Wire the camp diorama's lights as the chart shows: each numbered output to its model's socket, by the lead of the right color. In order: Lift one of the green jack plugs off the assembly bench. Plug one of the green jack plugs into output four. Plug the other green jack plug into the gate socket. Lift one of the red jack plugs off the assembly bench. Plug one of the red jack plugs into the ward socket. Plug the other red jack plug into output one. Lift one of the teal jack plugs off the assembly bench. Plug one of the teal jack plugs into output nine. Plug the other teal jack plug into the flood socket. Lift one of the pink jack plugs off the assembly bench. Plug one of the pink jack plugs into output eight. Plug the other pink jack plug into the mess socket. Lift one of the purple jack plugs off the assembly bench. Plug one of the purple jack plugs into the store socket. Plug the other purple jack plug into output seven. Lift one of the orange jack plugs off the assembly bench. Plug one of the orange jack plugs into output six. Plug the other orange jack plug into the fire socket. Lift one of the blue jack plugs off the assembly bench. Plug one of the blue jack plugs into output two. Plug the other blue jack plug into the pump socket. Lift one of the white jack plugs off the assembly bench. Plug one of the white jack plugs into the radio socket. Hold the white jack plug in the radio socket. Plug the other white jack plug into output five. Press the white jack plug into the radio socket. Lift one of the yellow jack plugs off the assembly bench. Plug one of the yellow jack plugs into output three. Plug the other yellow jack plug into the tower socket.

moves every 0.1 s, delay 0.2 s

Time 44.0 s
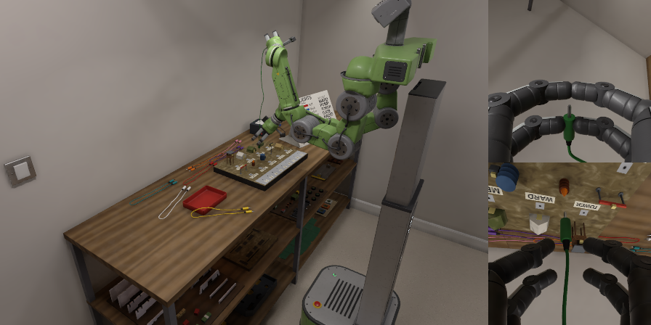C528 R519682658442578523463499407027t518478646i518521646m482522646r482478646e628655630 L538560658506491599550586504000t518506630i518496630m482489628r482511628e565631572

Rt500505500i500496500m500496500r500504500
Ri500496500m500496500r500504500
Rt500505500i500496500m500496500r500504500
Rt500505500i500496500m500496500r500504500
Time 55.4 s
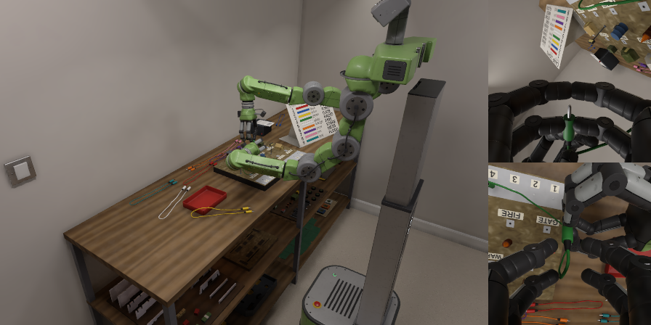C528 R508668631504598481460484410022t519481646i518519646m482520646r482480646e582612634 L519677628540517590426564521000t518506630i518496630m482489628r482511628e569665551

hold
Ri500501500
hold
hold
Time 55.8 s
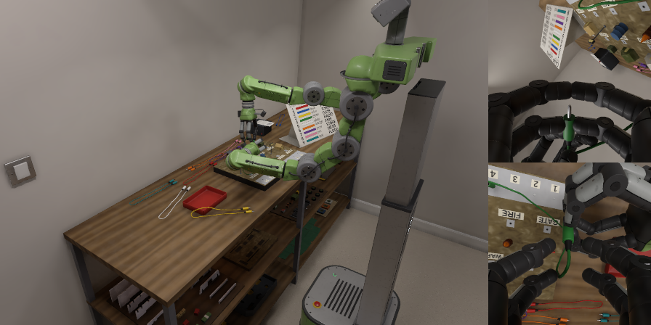C528 R508667631504598481460484410026t519479647i518521647m482521647r482479647e583613634 L519677628540517590426564521000t518506630i518496630m482489628r482511628e569665551

R503499500
R503498501
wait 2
R502499500
hold
Rt500503500i500497500m500497500r500503500
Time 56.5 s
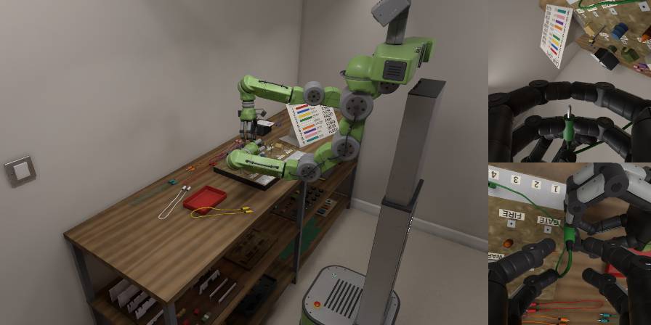C528 R508667632504598481460484410026t519479647i518521647m482521647r482479647e583612634 L519677628540517590426564521000t518506630i518496630m482489628r482511628e569665551

Rt500505500i500495500m500495500r500505500
Rm500495500r500505500
Rt500505500i500495500m500495500r500506500
Rt500505500i500495500m500495500r500506500
Rt500505500i500495500m500495500r500506500
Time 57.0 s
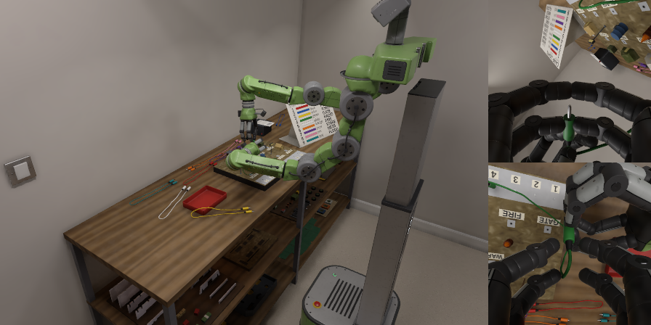C528 R508667632504598481460484410017t519484647i518517647m482517647r482483647e583612634 L519677628540517590426564521000t518506630i518496630m482489628r482511628e569665551

Rt500505500i500495500m500495500r500506500
Rt500505500i500495500m500495500r500506500
Rt500505500i500495500m500495500r500506500
Rt500499500i500499500m500494500r500506500
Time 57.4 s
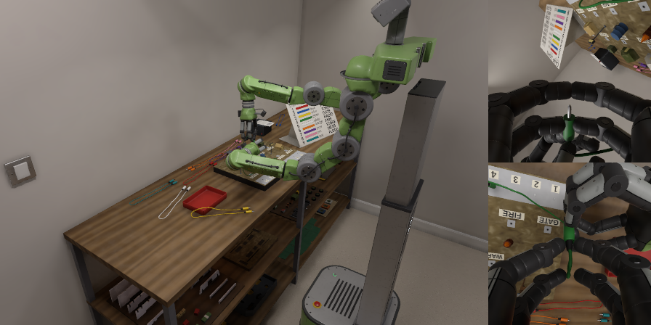C528 R508667632504598481460484410006t519489647i518511647m482511647r482489647e583612634 L519677628540517590426564521000t518506630i518496630m482489628r482511628e569665551

Rt500499499i500500499m500494499r500507499
Rm500493499r500508499
Rm500492499
Rt500503499i500495499m500493497r500507497
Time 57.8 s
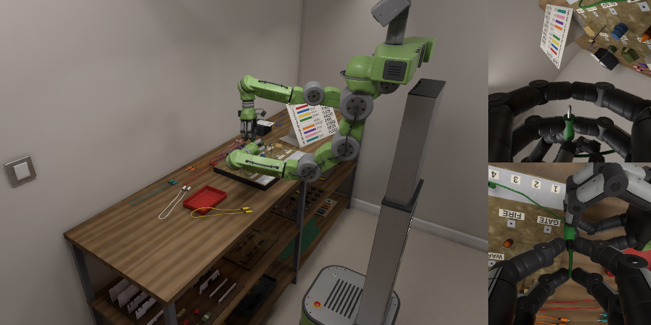C528 R508667632504598481460484410006t519489647i518511647m482509648r482493649e583612634 L519677628540517590426564521000t518506630i518496630m482489628r482511628e569665551

Rt500506498i500490497m500488494r500512494
Ri500491497
Rt500504499i500494498m500490496r500510495
Rm500490496r500510495
Li500511493r500492497
Ri500494497 Lt500501500i500502499m500501501r500499501
L502499499t500515505i500482507m500486508r500514508
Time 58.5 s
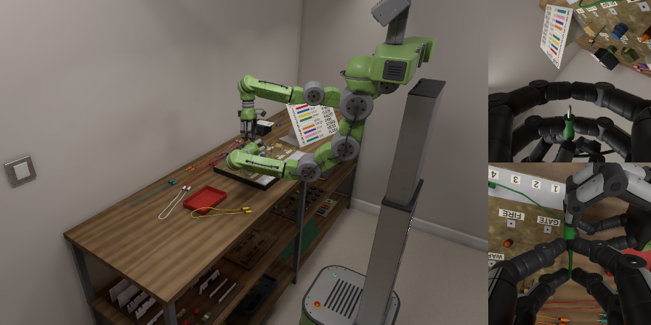C528 R508667632504598481460484410003t519490647i518509647m482508648r482493648e583612634 L519677628540517590426564521000t518506630i518496630m482489628r482511628e569665551

Lt500528508i500470509m500475510r500524509
L501499498i500468507m500473508r500526508
L499498494t500517503m500483504r500517504
L497497490m500493501
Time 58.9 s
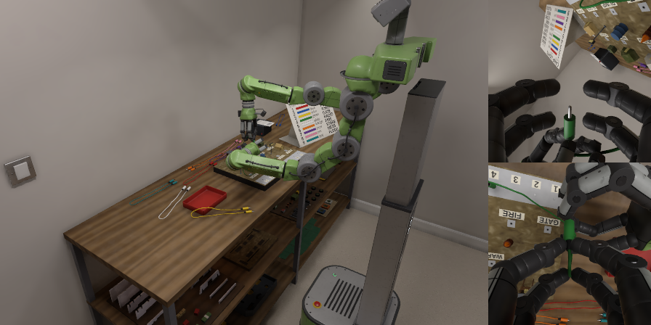C528 R508667632504598481460484410003t519490647i518509646m482508648r482493648e583612634 L519677627540517590426564521032t518526637i518477637m482473637r482526636e569665551

L496496488
L495496486
L492495478
R501501502500500502500 L489493470499500501500t500501500
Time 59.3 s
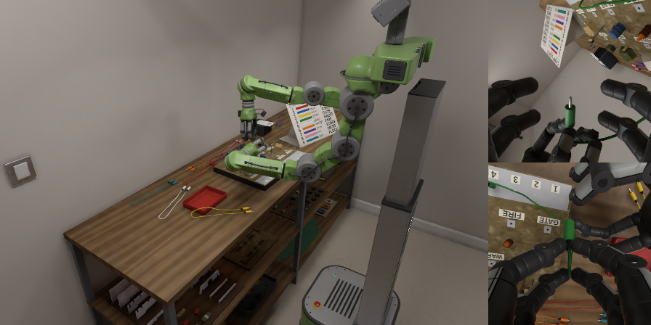C528 R508667632504598481460484410003t519490647i518509646m482508648r482493648e583612634 L517676623539517590426563521058t518536638i518462638m482462639r482538639e568664550

R495511514502499510500 L488491466496497504500t500502501
R489521526503499519500 L489488467493492506500
R491522532503502523500t500505498i500493498m500489495r500512495e512530507 L493480472489488509500e512504490
R496517532503505525500t500506497i500492497m500488494r500513494 L497470479486487510500
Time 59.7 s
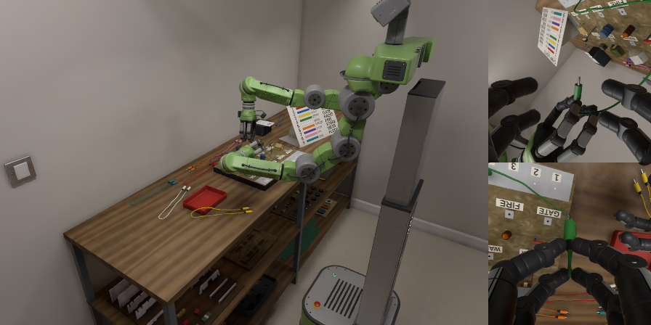C528 R505671635494598483463482409003t519490647i518509646m482508648r482493648e584617635 L511673610535521591423561516060t518538639i518462638m482462639r482538639e566663546

R502511531503509526500t500507497i500490496m500486494r500515493 L501459486484486510500
R506509527502512524500t500508496i500489495m500485493r500516492 L504451491484485510500
R508507518502514522500i500488495m500484493r500517492 L506446497486485509500
R511510508504514519500t500509496i500487494m500483492r500518491 L507446502487485508500
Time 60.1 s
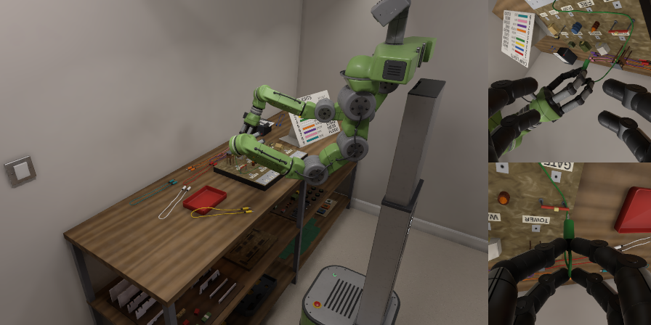C528 R502677648460591488462472412002t519491646i518509646m482508648r482493648e599634638 L509660601512544589414550486060t518538639i518462638m482462639r482538639e572663543

R511517490511509509500 L509448507489485507500
R510524474518503500500 L509448511490484506500
R507526468521497493500 L509449514492481506500
R505527470520494490500 L508451517493479506500
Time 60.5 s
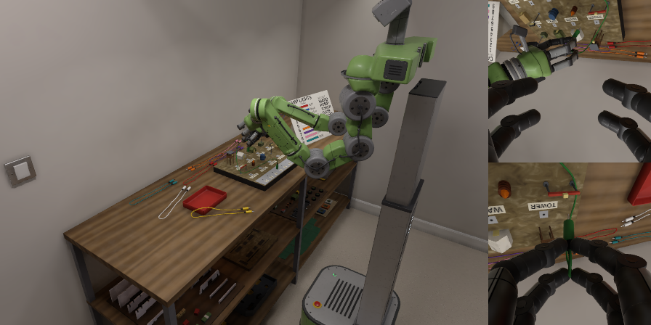C528 R506683649442581506455474415001t519491646i518509646m482508647r482493648e615650633 L511637603486560579416535458060t518538639i518462638m482462639r482538639e573657545

R504531479513495493500t500506498i500491497m500487495r500514494 L507457521494478505500
R504538487505498497500t500503499i500495498m500491496r500510496 L505464526495477505500
R503532495501499499500t500504499i500494498m500490496r500511495e501507498 L505473530493477505500e507478537
R502521499 L505481532491478504500
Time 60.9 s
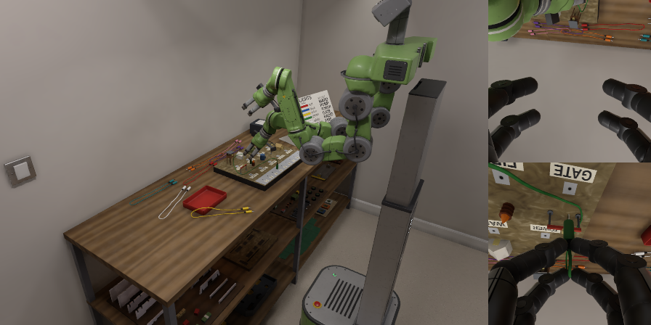C528 R508697638450584522459499409002t519491646i518509646m482508648r482493648e616653625 L513618610458566563432523430060t518538639i518462638m482462639r482538639e571647555

R502509500t500504498 L508490532487481505500
L510497530485485505500
R501499500 L508499519489491504500
L504500506
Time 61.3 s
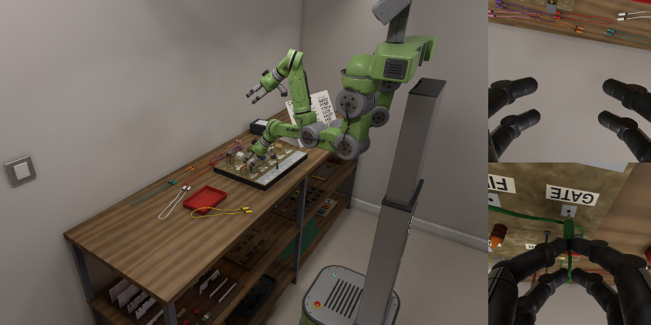C528 R508705638451584522460500409002t519491647i518509646m482508648r482493648e616655624 L514612622438570536455506411060t518538639i518462638m482462639r482538639e574638572

hold
R501499498
hold
hold
